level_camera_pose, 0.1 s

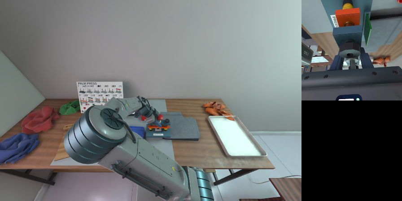R 60 576 409, 58 82 0, 1 0 100, 36. Base. Head 0 42. Camera 1554, 0 67 74, 100 0 0
R515644352558582500501500600036 B500500500 E500500

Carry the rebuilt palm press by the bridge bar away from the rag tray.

R515642352558581500501500600000
